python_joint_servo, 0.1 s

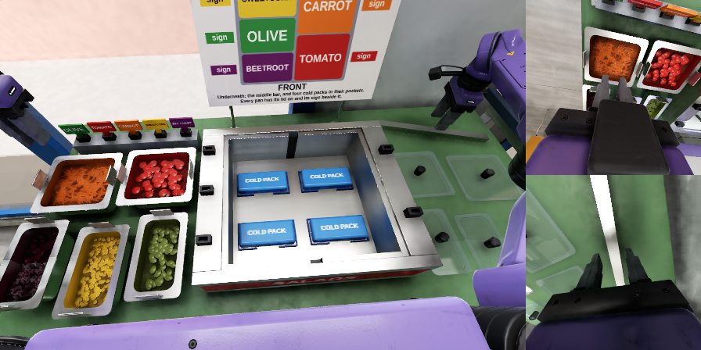R joints 94 47 69 33 76 100 -122, 598 -561 839, 0 0 -100, 97 -25 0, 43. L joints 158 67 29 99 -32 -111 56, 468 421 993, 0 0 -100, 0 -100 0, 18. Torso joints 658. Base. Head -4 58. Camera 119 -5 1359, 53 -4 -85, -7 -100 0
right.servo_j([1.648, 0.826, 1.206, 0.570, 1.319, 1.751, -2.137])
right.gripper.move(0.043)
left.servo_j([2.754, 1.162, 0.508, 1.728, -0.559, -1.941, 0.977])
left.gripper.move(0.018)
torso.move(0.658)
base.move(0.000, 0.000, 0.000)
head.move(-0.071, 1.012)

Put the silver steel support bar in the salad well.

right.servo_j([1.560, 0.802, 1.236, 0.523, 1.362, 1.671, -2.124])
head.move(-0.071, 1.010)
